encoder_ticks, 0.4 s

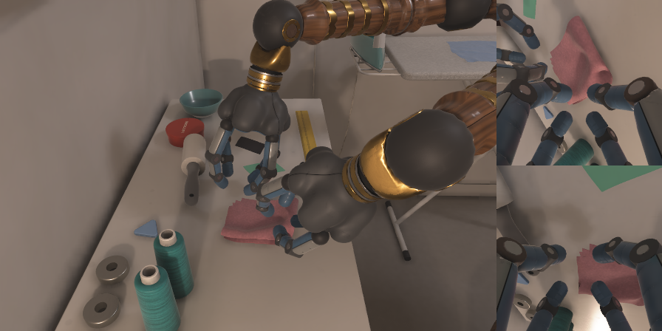R joints 16 77 -74 53 71 -75 -96, 955 -72 57, 25 21 -94, -63 77 0, 51, tips 0 -35 179, 35 0 179, 0 35 179, -35 0 179. L joints -50 79 93 92 -36 -85 -47, 871 52 76, 49 -46 -74, -86 -10 -50, 33, tips 0 27 179, 26 0 179, 0 -26 179, -26 0 179. Torso joints 286. Camera 888 519 504, 7 -81 -58, -100 -6 -3
2233,2922,1207,2647,2861,1194,959,51,0,-35,179,35,0,179,0,35,179,-35,0,179,1483,2945,3104,3093,1635,1078,1508,33,0,27,179,26,0,179,0,-26,179,-26,0,179,286

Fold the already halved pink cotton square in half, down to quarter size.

2225,2915,1245,2603,2939,1162,1003,51,0,-35,179,35,0,179,0,35,179,-36,0,179,1496,2917,3064,3159,1660,984,1351,32,0,26,179,26,0,179,0,-26,179,-26,0,179,286
